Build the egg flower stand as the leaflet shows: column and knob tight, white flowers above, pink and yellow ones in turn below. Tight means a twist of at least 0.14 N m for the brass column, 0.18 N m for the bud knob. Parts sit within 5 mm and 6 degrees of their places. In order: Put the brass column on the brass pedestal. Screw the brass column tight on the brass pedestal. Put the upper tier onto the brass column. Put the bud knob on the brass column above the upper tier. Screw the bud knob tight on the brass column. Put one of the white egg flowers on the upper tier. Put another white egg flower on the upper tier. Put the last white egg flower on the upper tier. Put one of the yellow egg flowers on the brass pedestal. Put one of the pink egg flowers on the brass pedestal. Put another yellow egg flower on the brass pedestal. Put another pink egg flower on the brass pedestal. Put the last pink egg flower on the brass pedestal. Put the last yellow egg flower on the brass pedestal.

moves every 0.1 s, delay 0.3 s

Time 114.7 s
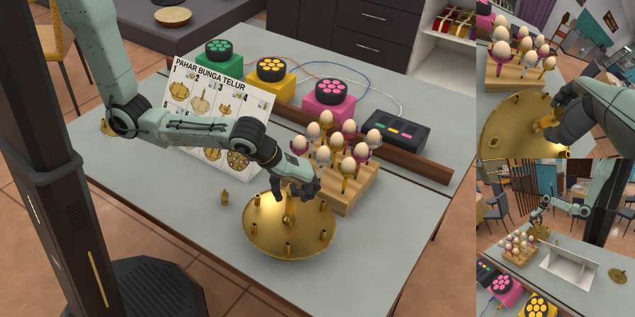C541 R534723468504600500597496522046t519523649i531588650m508589650r487548580e430681497

R501501500501460501500
R500500500501459501500
R500499500500459501500
R499498500500464501500
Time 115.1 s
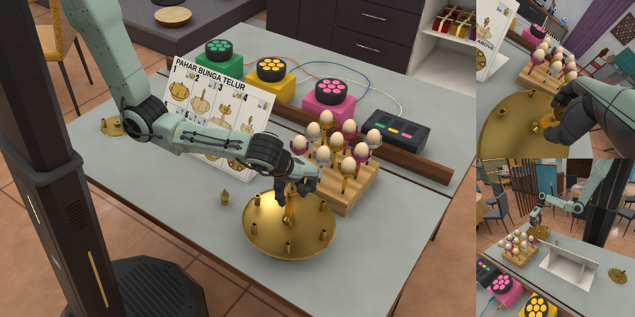C541 R534723468504600502571496570046t519523649i531588650m508589650r487548580e443677488

R499498500500473501500
R499499500500484501500
R500499500500494501500
R499500500500499501500
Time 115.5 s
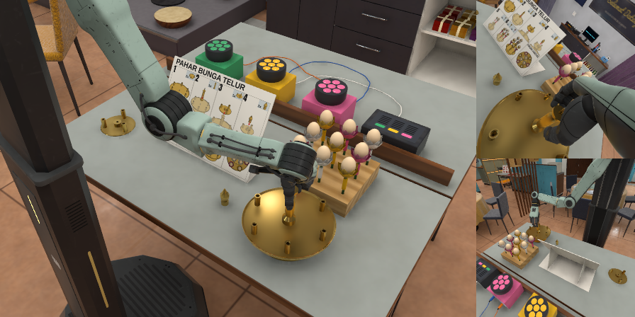C541 R535723467502600504519496598046t519523649i531588650m508589650r487548580e458668480

hold
Rt500502500i500499500m500499500
Rt500505500i500495500m500495500
Rt500506500i500494500m500494500
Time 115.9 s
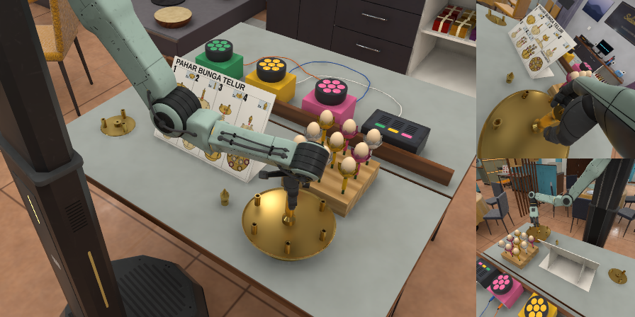C541 R534723467501600504505496600046t519523649i531588650m508589650r487548580e462665478

Rt500506500i500494500m500494500
Rt500505500i500494500m500494500
Rt500505500i500494500m500494500
Rt500505500i500494500m500494500
Rt500506500i500494500m500494500
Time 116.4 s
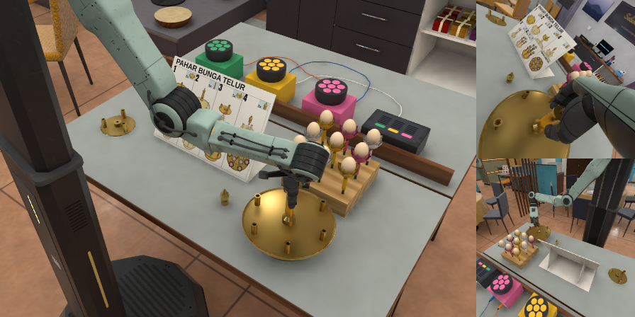C541 R534723467501600504505496600035t520529649i531583650m508583650r487548580e462665478

Rt500505500i500494500m500494500
Rt500506500i500496500m500494500
Rt500503499i499498499m500498499
R500500500t500507498i499496499m500498498r500500499
